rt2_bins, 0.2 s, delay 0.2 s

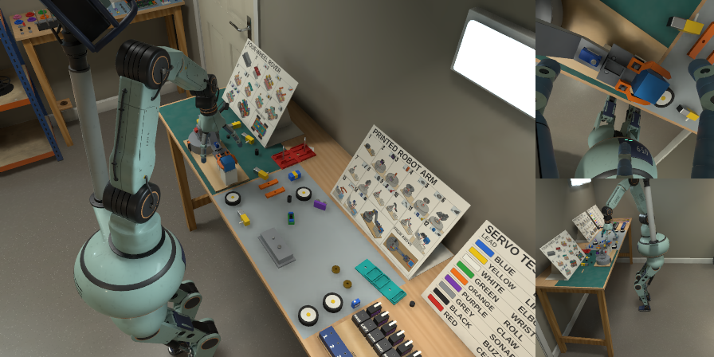R 323 226 1005, 7 -5 -100, 1 -100 5, 142, tips 0 -82 146, 71 41 147, -71 41 147. Base. Camera -83 -913 2008, 34 63 -70, 88 -48 -1

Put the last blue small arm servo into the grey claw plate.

0 130 116 134 128 128 128 35 128 131 127 124 127 128 130 126 128 128 128 128
